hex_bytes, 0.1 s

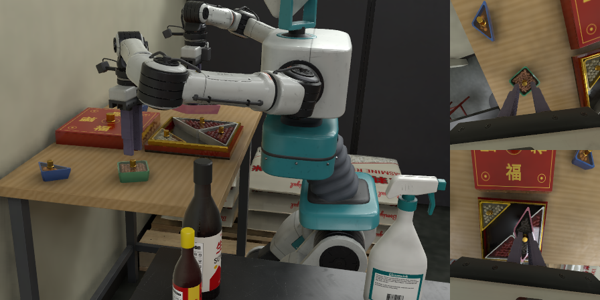R -80 442 1591, 0 100 1, 27 -1 96, 14. L -218 483 1265, 0 100 0, 34 0 94, 31. Base. Camera 562, 1 36 93, 100 -3 0

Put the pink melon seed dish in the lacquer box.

7B6779803806805873FFA800800800800800800C20800800800
